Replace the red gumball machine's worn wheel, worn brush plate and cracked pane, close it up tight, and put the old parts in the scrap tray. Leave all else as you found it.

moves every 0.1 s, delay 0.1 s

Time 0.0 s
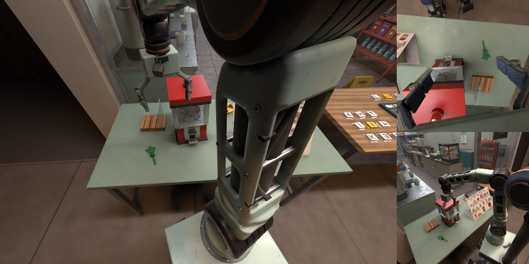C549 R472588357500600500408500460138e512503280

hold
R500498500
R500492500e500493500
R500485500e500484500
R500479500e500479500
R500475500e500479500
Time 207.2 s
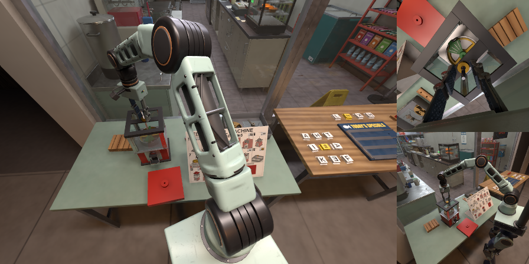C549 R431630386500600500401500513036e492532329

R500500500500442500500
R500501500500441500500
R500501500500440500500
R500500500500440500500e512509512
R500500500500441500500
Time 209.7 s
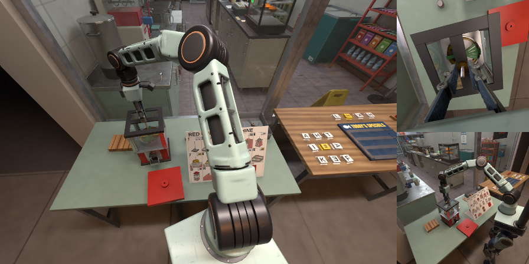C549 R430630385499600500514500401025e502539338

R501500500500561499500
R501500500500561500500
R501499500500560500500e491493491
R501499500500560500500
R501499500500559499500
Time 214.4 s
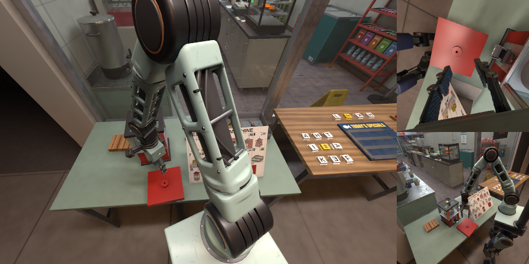C549 R454665335500600500426500567056e492517310

R504538488500488500500
R503529491500491500500
R502515495500495500500
hold
R500500500
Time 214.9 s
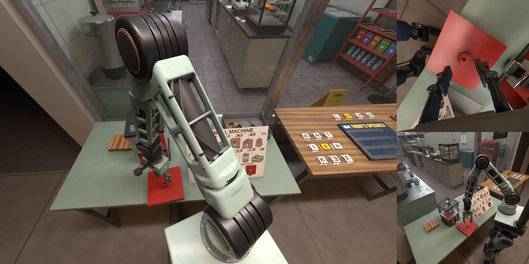C549 R456680330500600500416500554056e480527317

hold
R499502500
R498510501
R497520501
R498527501
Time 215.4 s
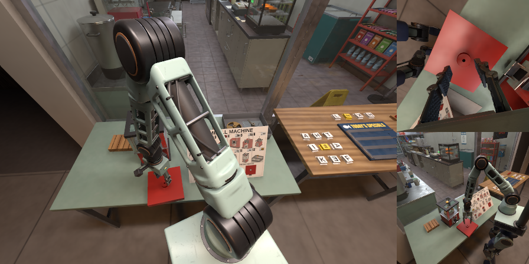C549 R455685330500600499416500554056e476531318

R499527501
R500521500
R500515500
R500507500
R500502500
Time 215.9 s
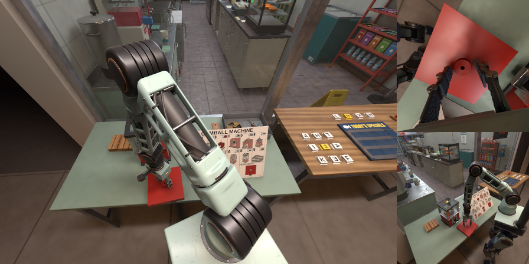C549 R455695330500600499416500554056e469539321

hold
R500500500501500500460
R500500500501500500460
R500500500500500500460
R500500500500500500460
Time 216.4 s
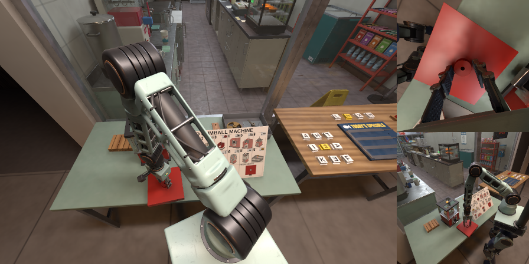C549 R455695330500600500416500554039e469539320

R500500500500500500490
R500500500500500500490
R500500500500500500490
hold
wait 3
R500489500
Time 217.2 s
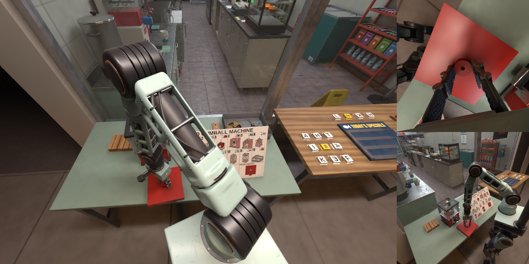C549 R454695330500600500416500554039e469539320

R500478500
R500469500e525476496
R500469500e526477495
R500479501
hold
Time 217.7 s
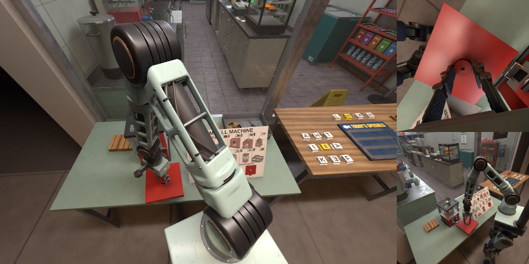C549 R454682330500600501416500554039e478529317

hold
hold
R497484496500496500500
R494469492500491500500
R491456491500488500500
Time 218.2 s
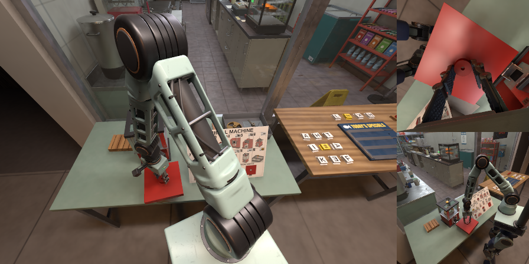C549 R453676328500600500413500549039e482524314

R490452491500486500500
R489448492500485500500
R489447493499484500500
R488447496499484500500
R487446499500483501500
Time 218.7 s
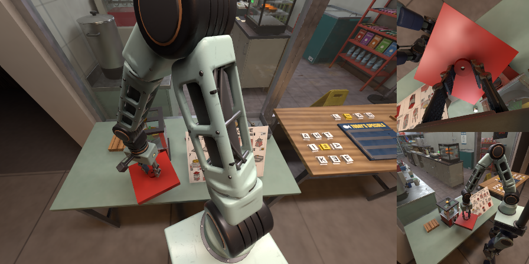C549 R447648324500600500402500522039e499511301

R488446501500482501500
R489447503500482500500
R489450509500481500500
R490456515500481500500e509497495
R490460522500482500500e506500504
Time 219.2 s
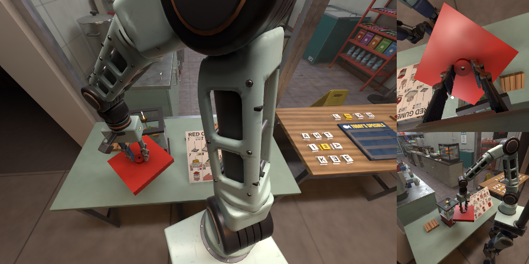C549 R441621328499600500401499487039e507506290

R491462528500482500500e502502508
R492468534500482500500
R493472540500482500500
R494477546500482500500
R494481550501481500500
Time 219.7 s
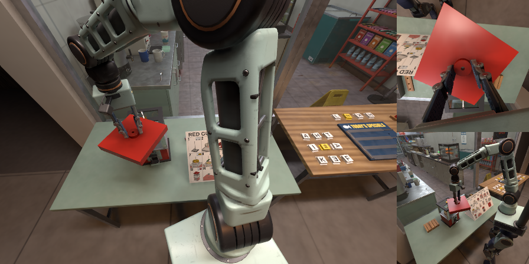C549 R437604347500600499412500453039e507509300

R494484551501481501500
R493485550501482501500
R493489549501482500500
R493495548501482500500
R492507545501484501500
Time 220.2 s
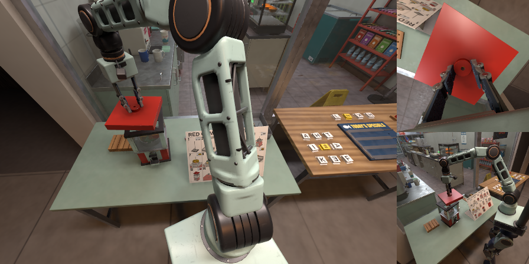C549 R433598374500600499434500425039e502520319

R491517539501486501500e489529531
R493522526501491500500
R495522513501496500500
R498520503501498501500
R499519499
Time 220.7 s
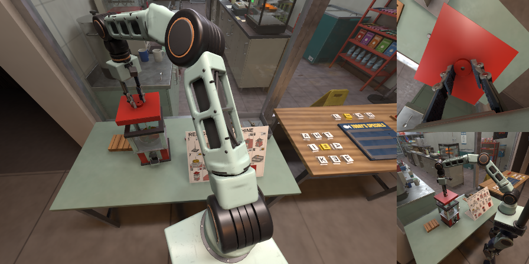C549 R430609386500600500446500416039e498531330

R500511499
R500503499
hold
hold
R500502500
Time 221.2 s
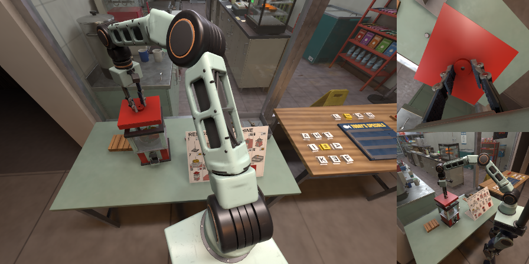C549 R430612386499600500446499416039e498531330

R500506500
R501507500500501499500
R501507500
R500507499500500500500
R500507499
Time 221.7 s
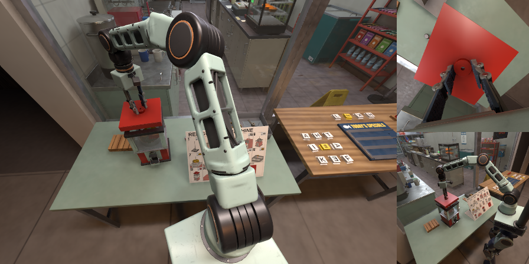C549 R430617386500600500445500416039e498532331

R501504499
hold
hold
hold
R500505500
R500511500
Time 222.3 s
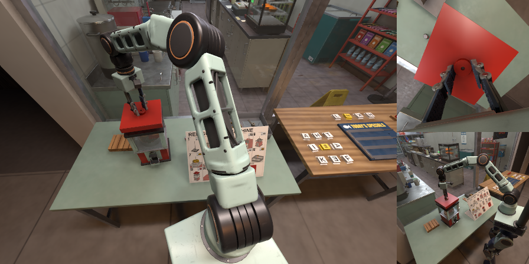C549 R430618386500600500445500416039e498532331

R500512500
R500508499
R500504499
hold
hold
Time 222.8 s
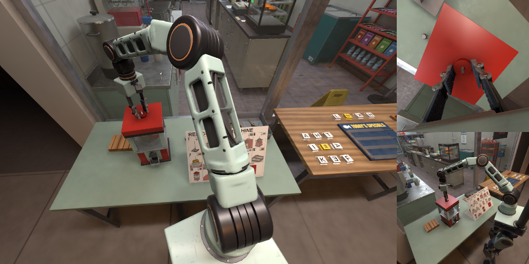C549 R430623386500600500445500416039e498533332

R501500500500500500517
hold
hold
hold
hold
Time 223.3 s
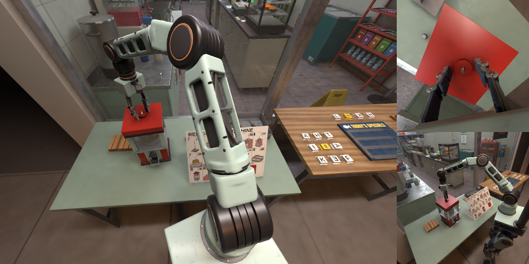C549 R430623386500600500445500416056e498533332

hold
R499486500
R500473501500500500488
R508467503500498500500
R518471506500496500500
R532483511500492500500e522493499
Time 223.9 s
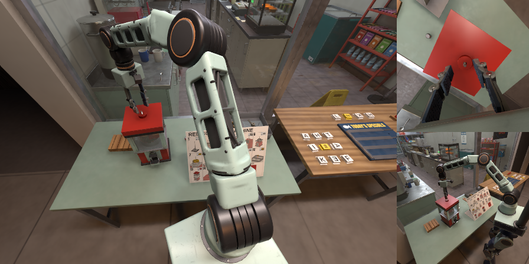C549 R433612387500600500447500415045e499531330

R543496515499488500500e529495502
R548506519499485500500e530497503
R547513520500483500500e528500505
R541526517500482500500
R534538515500481500500
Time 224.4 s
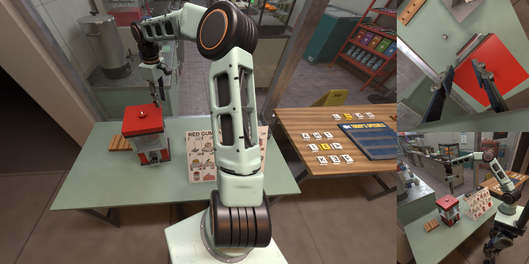C549 R458615396499600500474499403044e515529332

R526546513500481499500
R520548512500482499500
R518550511501482500500
R517550510501483500500
R516553510501483500500e511527519
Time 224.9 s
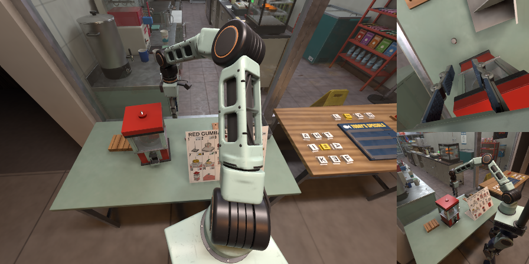C549 R470642402500600499508499400044e522539340

R513554511500483500500e510532520
R511554510500484500500
R511554509501484500500
R510554508501484501500
R511553508501485500500
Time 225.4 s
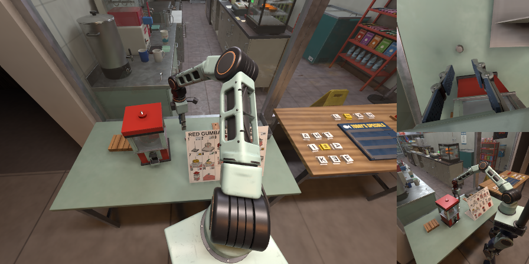C549 R476672407500600499539499408044e525557351

R508545507501487500500
R505532505501491500500
R503517502501495500500
hold
hold
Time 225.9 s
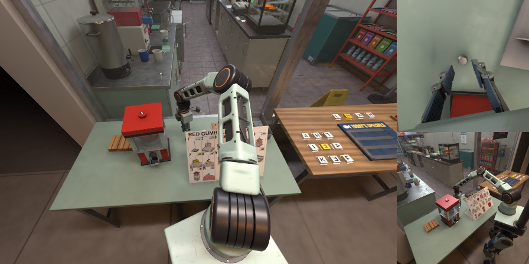C549 R479687409500600500552500415044e525567354

hold
R500510500
R500521500e500516504
R500528500
R501528500
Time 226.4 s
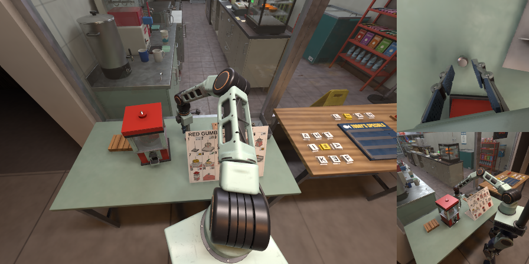C549 R479694409500600499552499415044e525573355

R501522500
R501515500
R500507500
hold
R500500500
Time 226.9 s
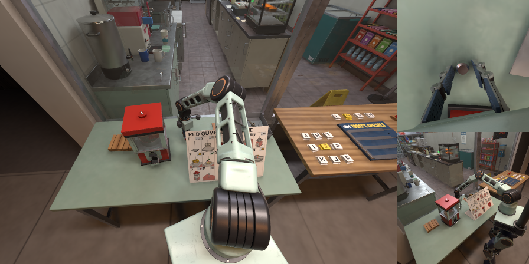C549 R479701409500600500552500415044e524577356

R500500500500500500460
R500500500500500500460
R500500500500500500460
R500500500500500500466
hold
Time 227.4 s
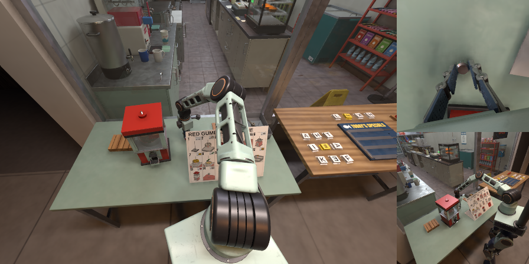C549 R479701409500600500552500415029e524577356

hold
hold
hold
R500489500
R500477500
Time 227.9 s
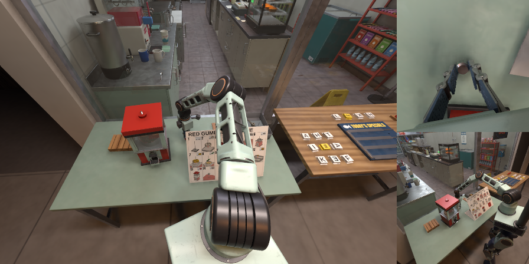C549 R479699409500600500552500415028e524576356

R500470501
R500473500
R500483500
R500494500
hold
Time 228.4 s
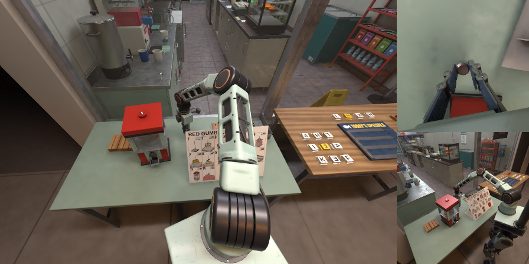C549 R479688409500600500552500415028e525569354

R499500500
hold
hold
R499486497500494500500
R498470494500488500500
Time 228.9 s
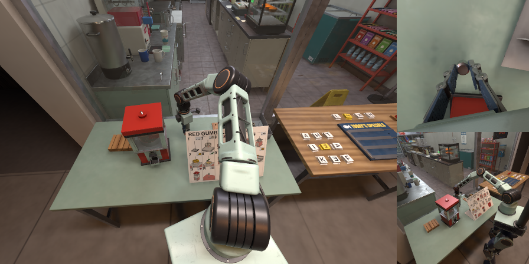C549 R479686409500600500555500416028e526567353

R498458493500484500500e511475491
R497455493500482500500e512477491
R496455494499481500500
R495454494499480500500
R494454493499480500500
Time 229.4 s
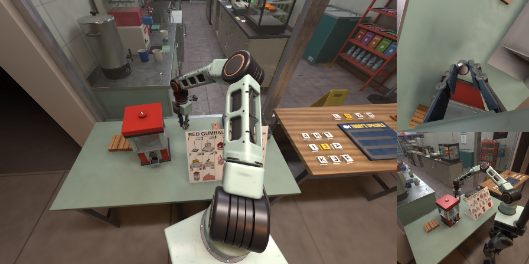C549 R477663405500600501580500440028e531554348

R493455490499481500500
R492456489499481500500
R491456490500481500500
R488456491500481500500
R486457492499481499500e498489493
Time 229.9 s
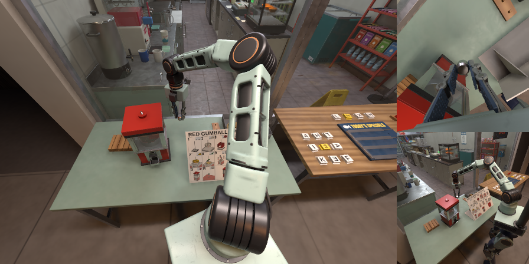C549 R472638400500600501596501472028e532542341

R484459492499481499500
R482462491500481500500
R476461489500480500500
R472464489499481500500
R464468489499481500500
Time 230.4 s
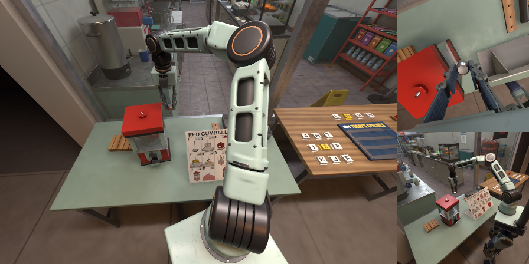C549 R461617395500600500600500509028e527537339

R459474488500481500500
R456480486500481500500
R456486485500481500500e471507504
R460496487500481500500e474510505
R465506489500482500500e477511505
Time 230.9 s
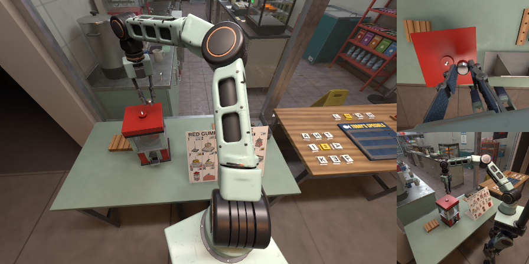C549 R439607388500600500590500544028e512540340

R476513493501486500500e485510505
R486516496501491501500
R495510499500496501500
hold
hold
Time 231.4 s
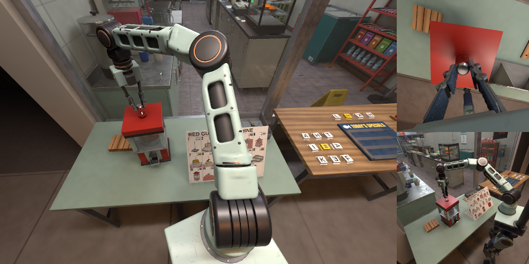C549 R431612386500600500582500557028e507543342

hold
R500504499
R500508499
R501509499
R501508499
R501508500
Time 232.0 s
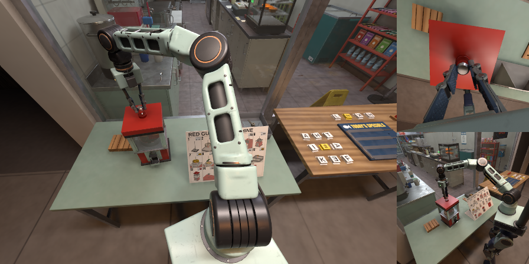C549 R432616385500600500582500557028e508544343

R501508500
R500505500
hold
hold
R501503499500525500500
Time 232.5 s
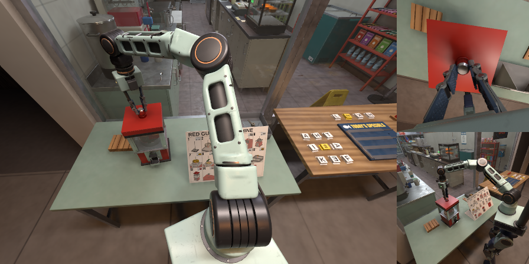C549 R431618385500600500582500557028e508544343

R501503499500550500500
R501503499499559500500
R501503499499560500500e493492493
R501503499499559499500
R501503499499561499500
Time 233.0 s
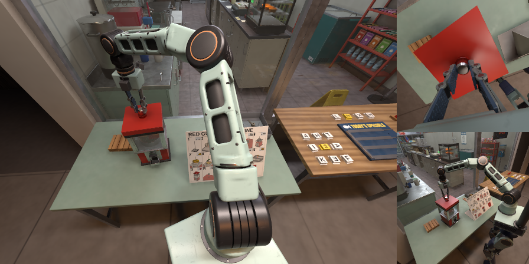C549 R431617385499600500595501470028e505538339

R501503499499562499500
R501503499500560499500e493491492
R501503499500560499500
R501502499499561500500
R501502499499560500500
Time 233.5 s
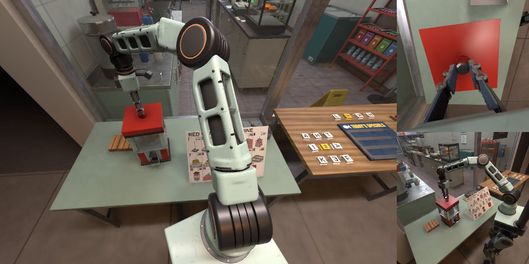C549 R430618385500600500512501401028e501534333

R501502499499560500500
R501502498499560499500e491495492
R501502498499561499500
R501502498499560500500
R501502498499561500500
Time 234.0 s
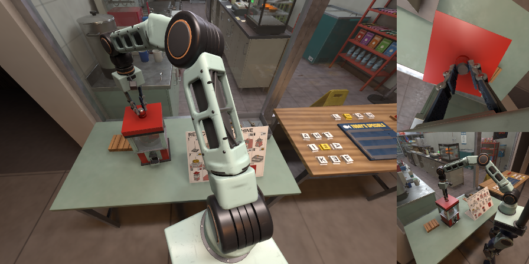C549 R430618386499600500416500446028e496530328

R501502498499560500500
R501502498499561499500e491497492
R501502498499560500500
R501502498499560500500
R500501498499561500500
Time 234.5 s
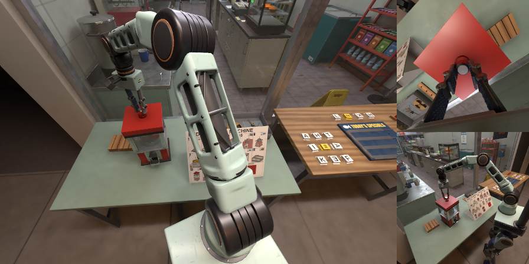C549 R431618386499600500414499552028e490528324

R500501498500561500500
R500501498500561499500
R500501498499557500500e492500494
R500501498500536500500
R500501498500514500500
